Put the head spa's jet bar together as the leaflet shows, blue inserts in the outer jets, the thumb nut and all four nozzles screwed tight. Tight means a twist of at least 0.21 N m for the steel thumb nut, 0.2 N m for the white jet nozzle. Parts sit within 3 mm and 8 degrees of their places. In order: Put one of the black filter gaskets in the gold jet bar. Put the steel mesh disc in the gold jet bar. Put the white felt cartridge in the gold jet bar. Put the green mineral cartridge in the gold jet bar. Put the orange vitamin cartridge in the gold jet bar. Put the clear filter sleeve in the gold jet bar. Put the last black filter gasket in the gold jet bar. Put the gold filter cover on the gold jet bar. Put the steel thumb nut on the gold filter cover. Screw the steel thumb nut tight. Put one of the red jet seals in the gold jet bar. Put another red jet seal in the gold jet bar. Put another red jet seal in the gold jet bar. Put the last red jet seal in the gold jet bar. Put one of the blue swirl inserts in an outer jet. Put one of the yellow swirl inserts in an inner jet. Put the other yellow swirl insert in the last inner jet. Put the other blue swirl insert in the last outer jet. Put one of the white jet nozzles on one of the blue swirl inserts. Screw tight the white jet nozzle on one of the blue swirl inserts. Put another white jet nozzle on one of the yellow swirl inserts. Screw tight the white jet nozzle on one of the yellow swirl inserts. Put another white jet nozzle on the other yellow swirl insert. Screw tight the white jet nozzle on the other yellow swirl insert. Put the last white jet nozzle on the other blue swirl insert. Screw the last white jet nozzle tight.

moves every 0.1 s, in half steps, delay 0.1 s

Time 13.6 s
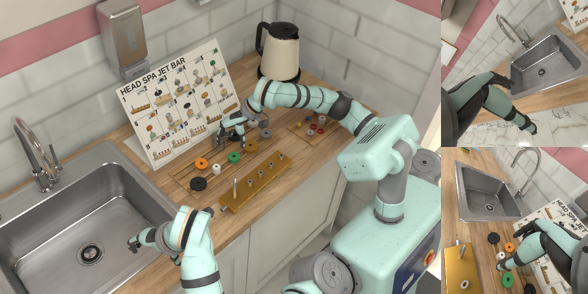C547 R506737468498599483402501517041t513503606i513575607m505537562e592725497 L466713365499600500593501462081t513510603i518411604m503410605e509715302

R445578492485502506500t500492499i500509499m500500502
R445578492484500504500t499480499i499522499m500499503
R444574495486500503500t499478499
R450568496487500505500m500500501
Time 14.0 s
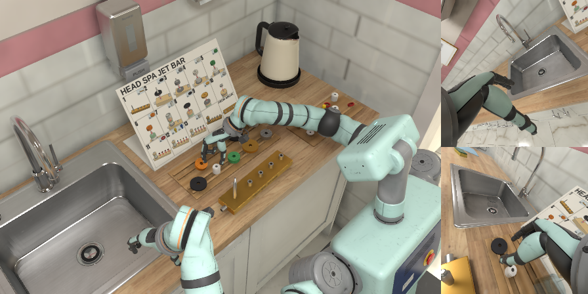C547 R493754466496596471402501517032t513509606i513571607m505536561e586737491 L466713365499600500593501462081t513510603i518411604m503410605e509715302

R458560494488502507500
R472544495493502504500
R486530499
R496514500
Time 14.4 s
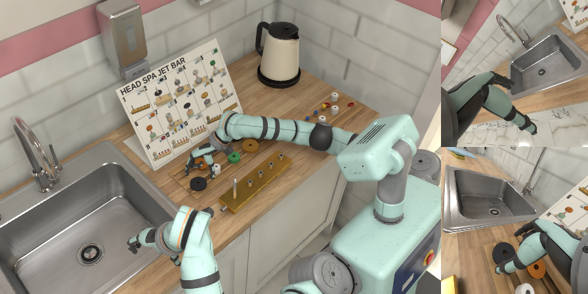C547 R483768465494593463402501518047t513498605i513580606m505536562e580744484 L466713365499600500593501462081t513510603i518411604m503410605e509715302

hold
hold
hold
hold
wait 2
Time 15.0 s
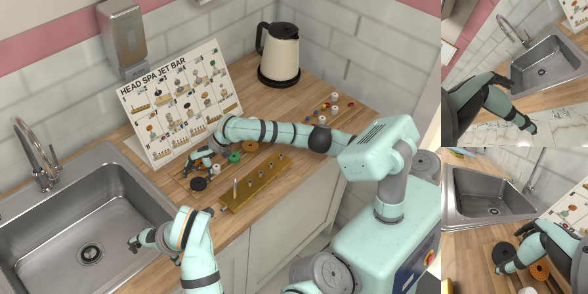C547 R482770465493593463402500518048t513498605i513580606m505536562e580745483 L466713365499600500593501462081t513510603i518411604m503410605e509715302

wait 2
R503512496
R502526495
R504530495
R505526497
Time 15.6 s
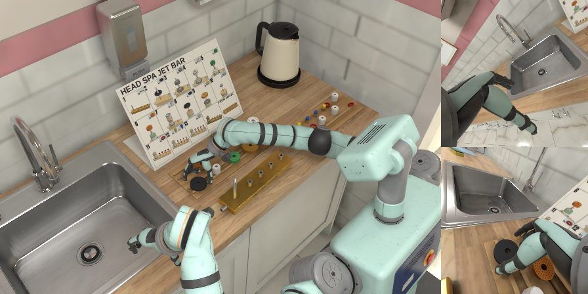C547 R482775464493593463402500518048t513498605i513580606m505536562e580748482 L466713365499600500593501462081t513510603i518411604m503410605e509715302

R504514500
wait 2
Rt500502500i500499500
Rt500507500i500493500
Rt500511500i500490500
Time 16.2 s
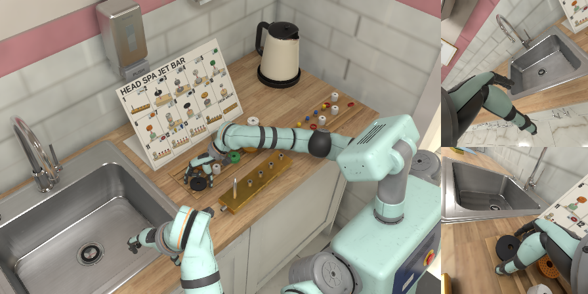C547 R482777464493593463402500518046t513499605i513580606m505536562e581750482 L466713365499600500593501462081t513510603i518411604m503410605e509715302

Rt500510500i500490500
Rt500506500i500496500
Rt500502500i500498500m500500499
Rt500504500i500495500m500500497
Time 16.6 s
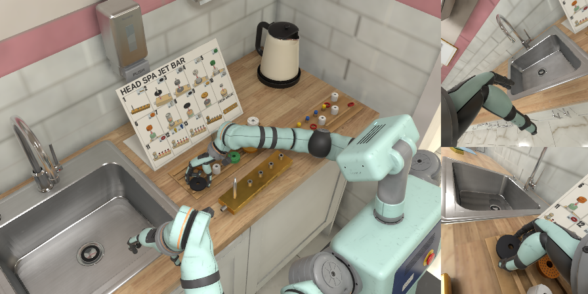C547 R482777464493593463402500518034t512508605i513572606m505536562e581749482 L466713365499600500593501462081t513510603i518411604m503410605e509715302

R503496498
R503496498500498500500t501505500i501494500m500500497
Rt501506500m500500497
hold
R504498500500502500500m500500497
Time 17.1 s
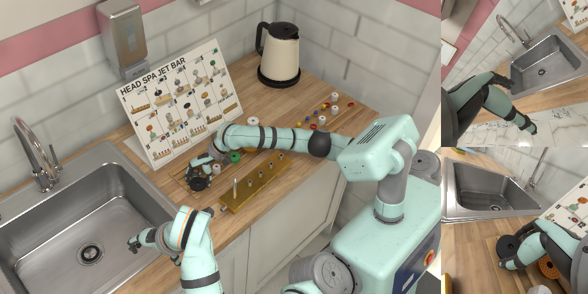C547 R482777464494593463401500517033t513508605i513570606m505536558e580749482 L466713365499600500593501462081t513510603i518411604m503410605e509715302

Ri500494499
hold
Rm500501498
R503494498t500506499i500494500
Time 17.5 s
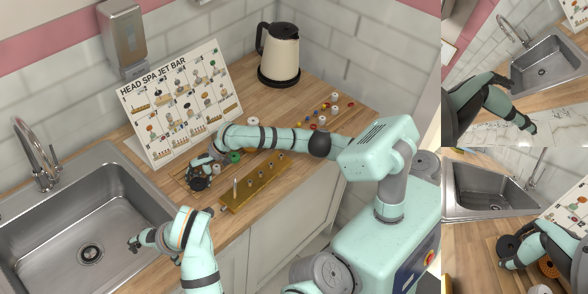C547 R482777464494593463402500518032t513508605i513570605m505536556e580749482 L466713365499600500593501462081t513510603i518411604m503410605e509715302

R503480498t500507499i500493500
R506464499t500509499i500491500m500500499
R523450496501494502500
R542440493501488502500
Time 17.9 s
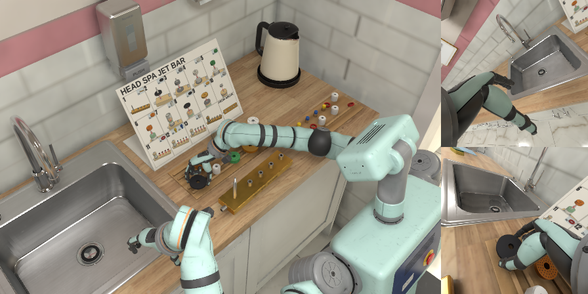C547 R482774464494593463402500518032t513509604i513570605m505537554e580748483 L466713365499600500593501462081t513510603i518411604m503410605e509715302

R554434490500486500500
R562428488499484498500
R567424488497482499500
R568426490497480499500
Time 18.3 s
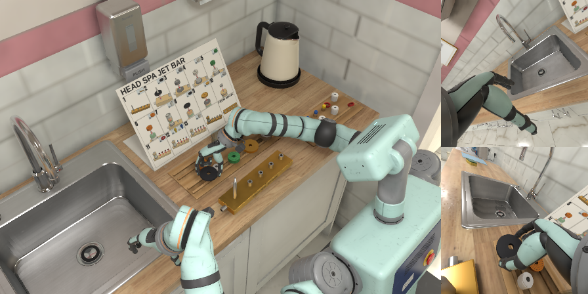C547 R495758461497593463400499506032t512509604i512570605m505537553e588743492 L466713365499600500593501462081t513510603i518411604m503410605e509715302

R561436491499482498500
R551448489499486498500
R541462491499488498500
R529476495499490498500
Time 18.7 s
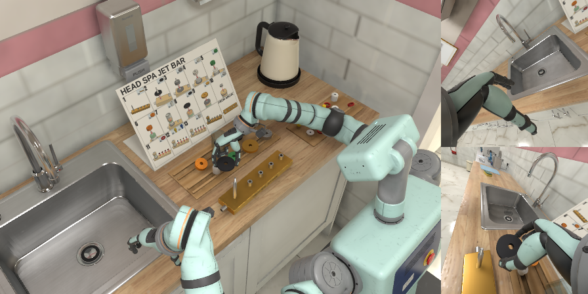C547 R506747459501593463400499496032t512509604i512570605m505537553e591739496 L466713365499600500593501462081t513510603i518411604m503410605e509715302

R520494498
R511508499
hold
hold
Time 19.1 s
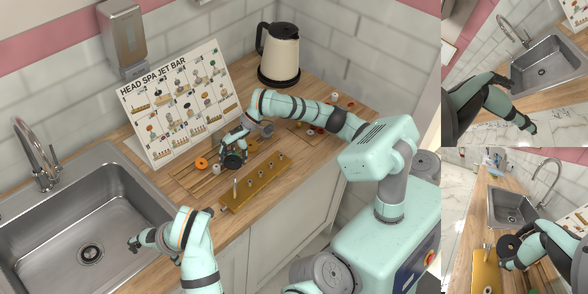C547 R510745458503593462400500492032t512509604i512569605m505537553e593739498 L466713365499600500593501462081t513510603i518411604m503410605e509715302

hold
hold
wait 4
R506502483
R508508466
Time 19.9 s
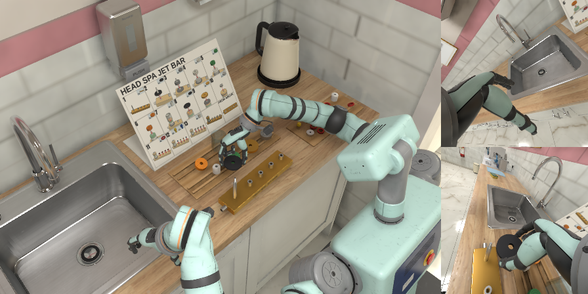C547 R510745458503593462400500492032t512509604i512569605m505537553e593739498 L466713365499600500593501462081t513510603i518411604m503410605e509715302

R510508460
R508508461
R508512473
R507514487
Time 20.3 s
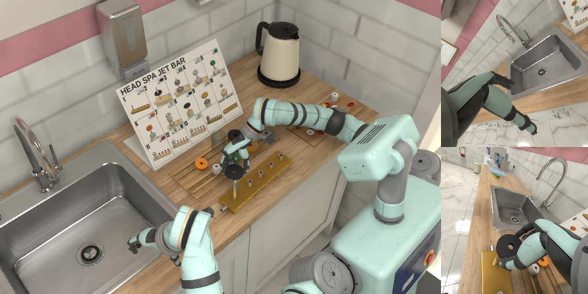C547 R511748449503593462400500492032t512509604i512569605m505537553e592741497 L466713365499600500593501462081t513510603i518411604m503410605e509715302

R506512494
R506512499e500518496
hold
R503500498
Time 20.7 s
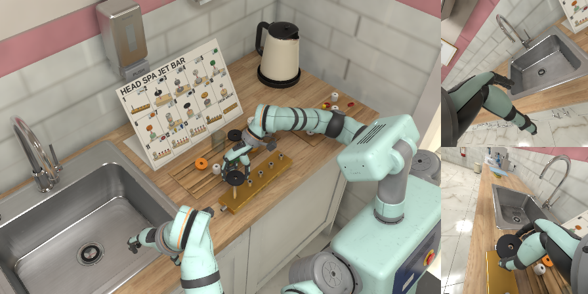C547 R512752449503593462400500492032t512509604i512569605m505537553e593743497 L466713365499600500593501462081t513510603i518411604m503410605e509715302

hold
hold
hold
hold
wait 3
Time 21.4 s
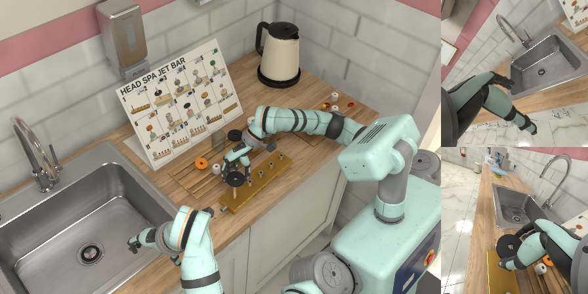C547 R512752448503593462400500492032t512509604i512569605m505537553e593744496 L466713365499600500593501462081t513510603i518411604m503410605e509715302

R502500499
R500504500
R500510500
R500516500
R500522500
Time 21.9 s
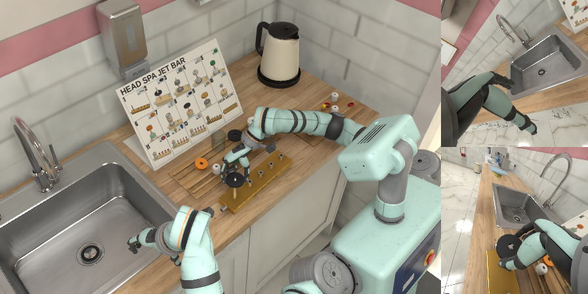C547 R511754448503593462400500492032t512509604i512569606m505537553e593746496 L466713365499600500593501462081t513510603i518411604m503410605e509715302

R502524499
R503534501t501511499i501493499m500501499
R503546501t500508499
R504550500t500505500i500497500m500500501
